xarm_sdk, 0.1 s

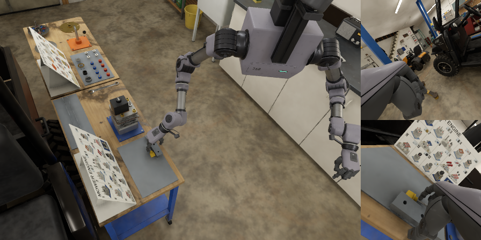R 205 -514 20, -6 -7 -100, 54 -84 2, 48, tips 15 3 125, 24 89 126, 5 43 74, -11 40 66, -27 38 59. L 435 359 246, 32 -14 -94, -94 9 -34, 0, tips 21 -44 80, 20 -47 125, 5 -44 74, -11 -40 66, -27 -37 60. Base. Camera 972 -444 1256, -62 5 -78, -3 100 9
right.set_servo_cartesian([204.8, -513.8, 20.4, 178.7, 5.1, 32.3])
right.set_gripper_position(427)
right.move_thumb(15.1, 3.2, 124.6)
right.move_index(24.4, 89.5, 125.9)
right.move_middle(5.0, 43.5, 74.3)
right.move_ring(-11.3, 40.0, 66.3)
right.move_little(-27.0, 37.6, 59.1)
left.set_servo_cartesian([435.5, 358.8, 245.7, -160.1, -5.9, -97.9])
left.set_gripper_position(0)
left.move_thumb(21.1, -44.3, 80.3)
left.move_index(20.4, -47.4, 124.6)
left.move_middle(5.0, -43.5, 74.1)
left.move_ring(-11.3, -40.2, 66.1)
left.move_little(-26.9, -37.2, 59.9)
base.move(0.0, 0.0, 0.0)

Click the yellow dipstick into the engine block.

right.set_servo_cartesian([206.9, -513.2, 20.4, 178.7, 5.1, 32.3])
right.set_gripper_position(425)
right.move_thumb(15.3, 3.7, 124.5)
right.move_index(24.6, 89.6, 125.9)
right.move_middle(5.0, 43.5, 75.0)
right.move_ring(-11.3, 40.0, 66.4)
right.move_little(-27.1, 36.8, 59.7)
left.move_thumb(21.1, -44.8, 80.7)
left.move_index(20.5, -47.3, 125.0)
left.move_middle(5.0, -43.5, 74.0)
left.move_ring(-11.3, -40.2, 66.0)
left.move_little(-27.0, -37.2, 59.8)
base.move(-0.1, -0.1, 0.0)
